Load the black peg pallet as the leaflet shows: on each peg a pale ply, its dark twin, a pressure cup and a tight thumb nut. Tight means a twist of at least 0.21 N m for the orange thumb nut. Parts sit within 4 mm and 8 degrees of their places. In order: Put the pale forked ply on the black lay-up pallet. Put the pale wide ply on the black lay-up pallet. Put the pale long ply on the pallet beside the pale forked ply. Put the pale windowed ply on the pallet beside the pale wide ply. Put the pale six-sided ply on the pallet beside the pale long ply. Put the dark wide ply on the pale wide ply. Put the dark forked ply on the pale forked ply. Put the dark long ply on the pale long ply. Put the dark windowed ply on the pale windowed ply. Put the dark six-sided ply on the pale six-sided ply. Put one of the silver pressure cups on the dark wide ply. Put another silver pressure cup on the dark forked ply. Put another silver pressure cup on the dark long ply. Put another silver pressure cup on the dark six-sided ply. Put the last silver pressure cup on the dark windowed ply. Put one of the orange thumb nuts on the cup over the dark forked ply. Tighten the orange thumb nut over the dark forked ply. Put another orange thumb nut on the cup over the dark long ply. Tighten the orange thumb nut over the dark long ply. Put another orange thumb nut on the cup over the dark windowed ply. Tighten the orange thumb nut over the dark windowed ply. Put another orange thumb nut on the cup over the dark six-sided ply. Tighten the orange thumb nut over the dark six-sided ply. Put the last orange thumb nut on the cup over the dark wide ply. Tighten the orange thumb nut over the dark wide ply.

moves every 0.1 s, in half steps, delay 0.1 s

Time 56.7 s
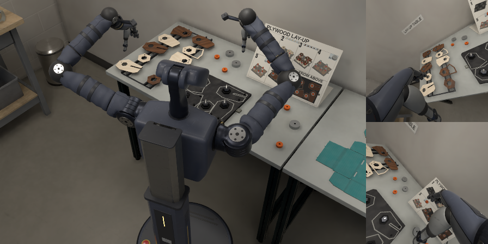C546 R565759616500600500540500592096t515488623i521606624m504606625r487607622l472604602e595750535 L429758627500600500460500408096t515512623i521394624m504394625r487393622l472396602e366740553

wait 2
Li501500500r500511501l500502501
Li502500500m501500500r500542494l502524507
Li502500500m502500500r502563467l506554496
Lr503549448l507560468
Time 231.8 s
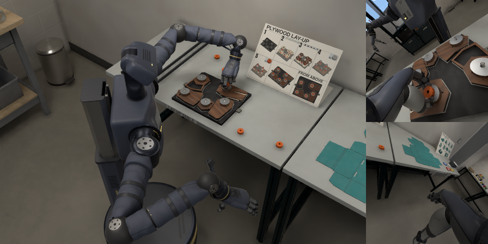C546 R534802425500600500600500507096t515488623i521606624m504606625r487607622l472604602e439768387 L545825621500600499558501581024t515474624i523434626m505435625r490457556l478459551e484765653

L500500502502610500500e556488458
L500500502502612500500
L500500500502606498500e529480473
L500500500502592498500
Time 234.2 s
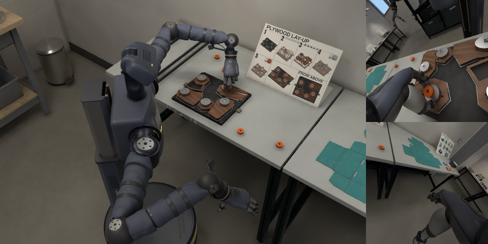C546 R534802425500600500600500507096t515488623i521606624m504606625r487607622l472604602e439768387 L545825622499600501487499599038t515480624i523427626m506427626r490460566l479461560e469765659

L500500500500398498500
L500498498500408498500
L500498498500414498500
L500498498500418498500
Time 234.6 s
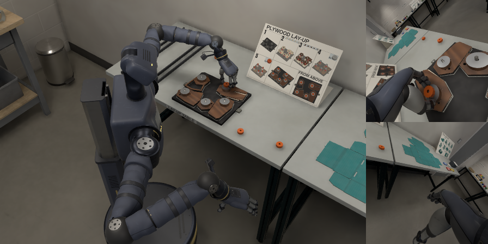C546 R534802425500600500600500507096t515488623i521606624m504606625r487607622l472604602e439768387 L545825622499600500424499565038t515480624i523427626m506427626r490460566l479461560e453770662

L500498498500422498500
L500498498500424498500
L500500500500424500500
L502500500500424500500
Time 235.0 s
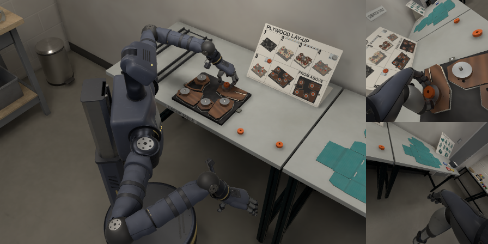C546 R534802425500600500600500507096t515488623i521606624m504606625r487607622l472604602e439768387 L545824622500600500401500512038t515480624i523427626m506427626r490460566l479461560e450771663

L502500500500418500500e536482494
L500500500500410500500
L500500500500404500500
L500502500500398502500e601464472
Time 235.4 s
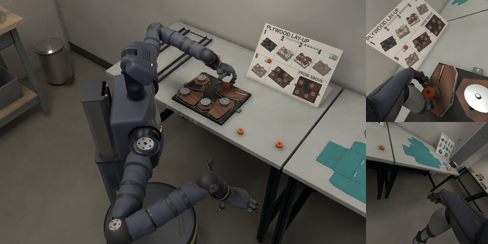C546 R534802425500600500600500507096t515488623i521606624m504606625r487607622l472604602e439768387 L545824622500600499414500448038t515480624i523426626m506427626r490460566l479461560e461767661

L502500500500392502500
L502500502502388502500
L498502500502388502500e600478450
L498500500500388502500
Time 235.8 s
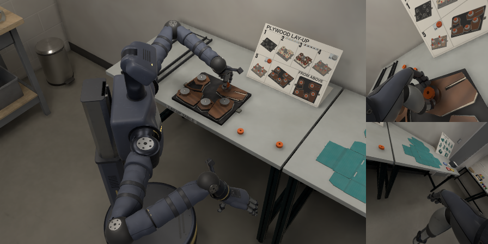C546 R534802425500600500600500507096t515488623i521606624m504606625r487607622l472604602e439768387 L545825622501600499471500404038t515480624i523426626m506427626r490460566l479461560e478762655

L498498498500394504500e572482451
L498500498500406504500e556474456
L500498500500428502500e535476468
L500500500500464502500
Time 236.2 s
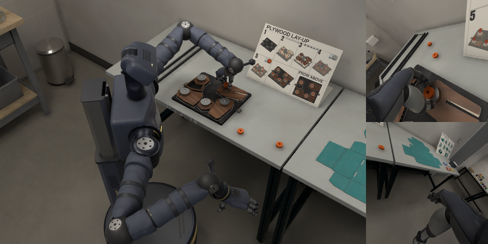C546 R534802425500600500600500507096t515488623i521606624m504606625r487607622l472604602e439768387 L545824622500600500548500413038t515480624i523426626m506427626r490460566l479461560e495756644

hold
hold
hold
Lt500495500i500507500m500506500
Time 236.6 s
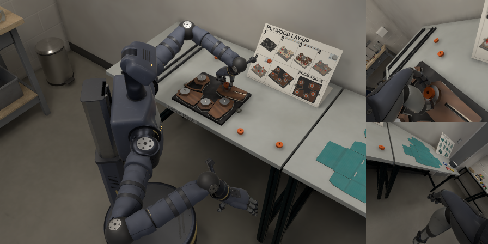C546 R534802425500600500600500507096t515488623i521606624m504606625r487607622l472604602e439768387 L545824622500600500552500415038t515480624i523426626m506427626r490460566l479461560e496756644

L500500498498502500500
L498498500498504500500t500495500i500507500m500506500
L498498500500506500500t500495500i500507500m500506500
L500500500500508500500t500500499i500507500m500506500
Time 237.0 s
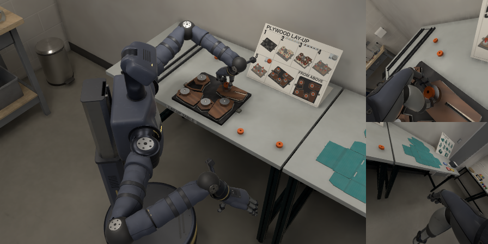C546 R534802425500600500600500507096t515488623i521606624m504606625r487607622l472604602e439768387 L544824622500600500549500413027t515476625i524434626m506434626r490460566l479461560e495756644

L500500500500514500500t500496499i500504499m500502499
L500500500500530498500t500489497i499506497m500504497r500500498l500500498
L502500498500550498500t501481496i499508497m500506497r500500497l501500497
L502500500500574500500t501481495i498509497m500508497r500500497e465492524
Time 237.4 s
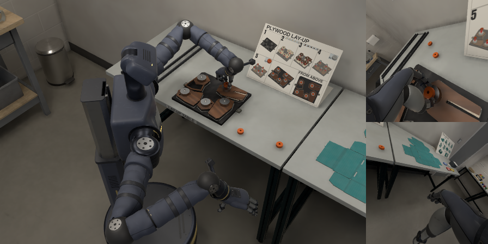C546 R534802425500600500600500507096t515488623i521606624m504606625r487607622l472604602e439768387 L545825622500600500528500404025t515474624i524435626m506434625r490460564l479461558e492756646

L500498500500596500500r500500497l501499497
L500500500500606500500r500500497e426506545
L500500500500608500500r500500497l500500498
L500500500500610500500r500500497l500500498
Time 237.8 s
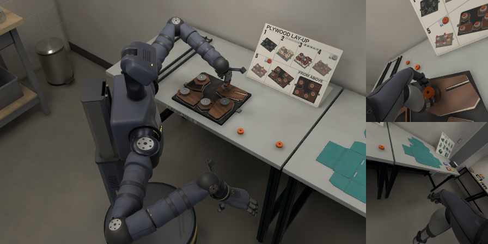C546 R534802425500600500600500507096t515488623i521606624m504606625r487607622l472604602e439768387 L545825622499600500453499412024t515474624i523435626m506435625r490460560l479460555e477757655

L500500500500608500500
L500500500500602498500r500499497l500499498
L500500500498596498500
L500498500498590500500
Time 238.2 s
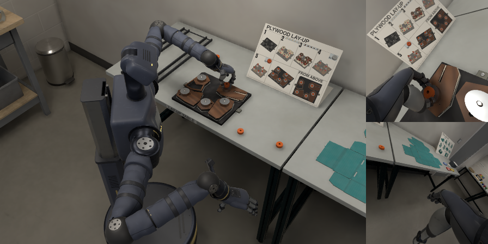C546 R534802425500600500600500507096t515488623i521606624m504606625r487607622l472604602e439768387 L545825622499600500404500472024t515474624i523435626m506435625r490459557l478460552e456767662

L500500500498582500500r500499499l500499499
L500500500498578500500
L498500500500578500500
L498500500500578500500r499498499
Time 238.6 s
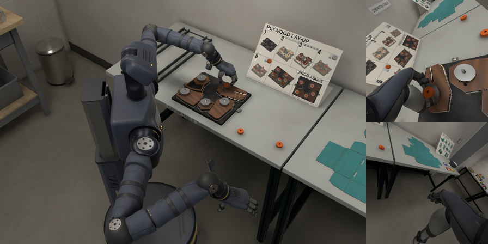C546 R534802425500600500600500507096t515488623i521606624m504606625r487607622l472604602e439768387 L545825621499600500403499525024t515474624i523435626m506434625r490458556l478459551e450770663

L500500500500578500500
L500500500498580500500
L500498500498584500500
L500500500500590500500
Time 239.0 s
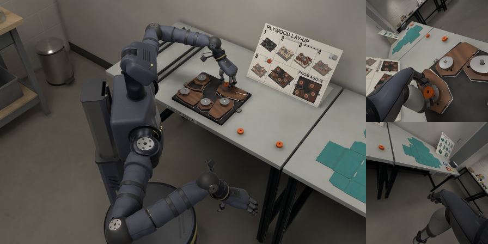C546 R534802425500600500600500507096t515488623i521606624m504606625r487607622l472604602e439768387 L545825621499600500435499576024t516474624i524435626m506434625r490457556l478459551e454769662

L500500500500600500500e577476481
L498500500500608500500
L500500500500610500500
L500500500500610500500e592486458
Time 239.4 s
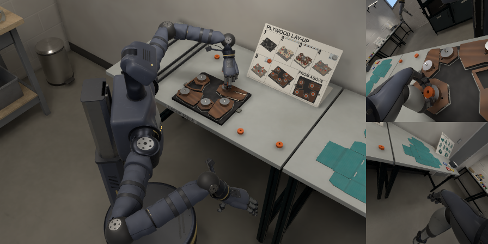C546 R534802425500600500600500507096t515488623i521606624m504606625r487607622l472604602e439768387 L545825621500600500516500599024t516474624i524435626m507434625r490457556l478459551e476765657

L498500500502610500500
L498500500502610500500
L500500500502610502500e566490453
L500500500502610502500
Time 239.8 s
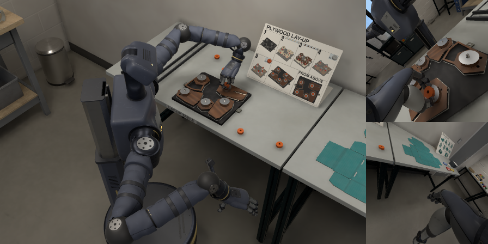C546 R534802425500600500600500507096t515488623i521606624m504606625r487607622l472604602e439768387 L545825621501600499578500563024t516474624i524435626m507435625r490457556l478459551e489763650

L500498500504610500500e539486466
L500500500502602500500
L500500502502588500500t499483496i499510497e513484485
L500498502502562500500
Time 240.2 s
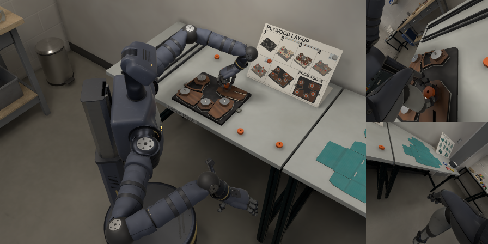C546 R534802425500600500600500507096t515488623i521606624m504606625r487607622l472604602e439768387 L544825621500600499598500482024t516474624i524435626m507435625r490457556l478459551e499760642

L500498500502530500500
hold
hold
hold
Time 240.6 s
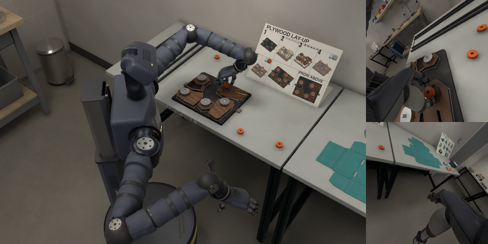C546 R534802425500600500600500507096t515488623i521606624m504606625r487607622l472604602e439768387 L545825622500600499595500469024t515474624i524435626m507435625r490457556l478459551e499759642

L500498500502498498500t500491498i499505499m500504499
L500498500502492500500t501500500i500501500m500501500
L500498500500480500500t500502500i500499500m500499500
L500500500500462500500t500503500i500497500m500497500
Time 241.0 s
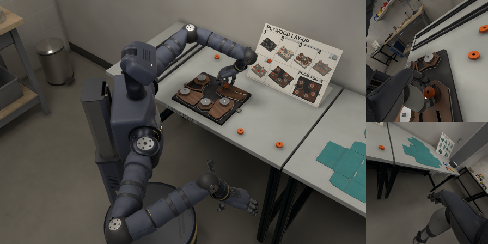C546 R534802425500600500600500507096t515488623i521606624m504606625r487607622l472604602e439768387 L545825622500600500597500474027t515475625i524434626m507433626r490457556l478459551e499759642

L500500500500432500500t500503500i500496500m500496500
L500500500500404500500t500505500i500493500m500494500r500501502l500500502e481508517
L498500500500392500500t500503500r501504504l500501504
L498500500500390500500i499497499m500498499r500501504l500501503
